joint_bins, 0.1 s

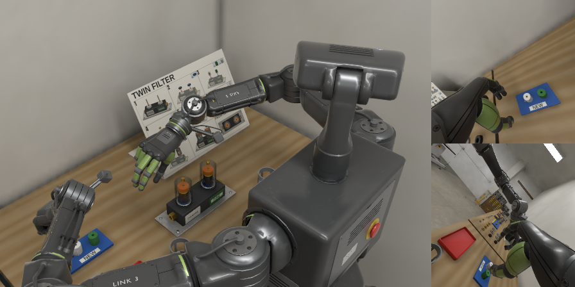R joints 86 28 -94 92 -35 34 101, 454 91 1049, 8 53 -84, -24 83 50, 68, tips 15 5 124, 24 88 126, 6 88 125, -10 40 66, -21 39 60. L joints 86 63 -94 108 52 -64 65, 528 305 971, 0 0 -100, -99 -17 0, 47, tips 15 -16 124, 24 -78 125, 6 -77 125, -10 -40 66, -22 -39 60. Torso joints 457. Base. Camera -261 610 1862, 53 -57 -62, -73 -69 1

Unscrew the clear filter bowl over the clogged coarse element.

133 130 124 126 116 143 141 179 128 128 128 128 128 128 128 128 128 128 128 128 128 128 128 127 128 128 128 127 129 128 125 128 128 128 128 128 128 128 128 128 128 128 128 128 128 128 129 128 128 128
